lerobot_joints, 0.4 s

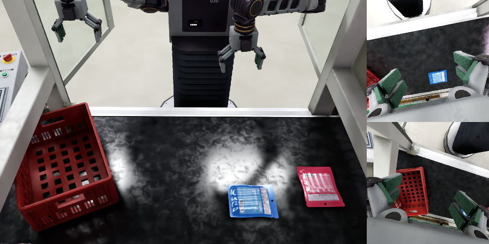R joints 139 52 -113 71 -68 115 -163, 559 -441 1252, 0 0 -100, 0 100 0, 112. L joints 118 26 -93 76 -70 105 -121, 601 101 1166, 3 3 -100, -11 99 3, 112. Torso joints 256. Camera 1509 -82 1879, -67 -1 -74, -1 100 0
{"right_j1.pos": 139.4, "right_j2.pos": 52.3, "right_j3.pos": -113.2, "right_j4.pos": 70.7, "right_j5.pos": -67.9, "right_j6.pos": 115.4, "right_j7.pos": -162.6, "right_grip.pos": 100, "left_j1.pos": 117.9, "left_j2.pos": 25.9, "left_j3.pos": -92.6, "left_j4.pos": 76.3, "left_j5.pos": -70.2, "left_j6.pos": 105.5, "left_j7.pos": -121.4, "left_grip.pos": 100, "t1.pos": 255.6}

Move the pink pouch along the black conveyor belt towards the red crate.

{"right_j1.pos": 139.4, "right_j2.pos": 52.3, "right_j3.pos": -113.2, "right_j4.pos": 70.7, "right_j5.pos": -67.9, "right_j6.pos": 115.4, "right_j7.pos": -162.7, "right_grip.pos": 100, "left_j1.pos": 113.6, "left_j2.pos": 27.6, "left_j3.pos": -97.1, "left_j4.pos": 72.6, "left_j5.pos": -77.3, "left_j6.pos": 100.0, "left_j7.pos": -121.7, "left_grip.pos": 100, "t1.pos": 255.0}
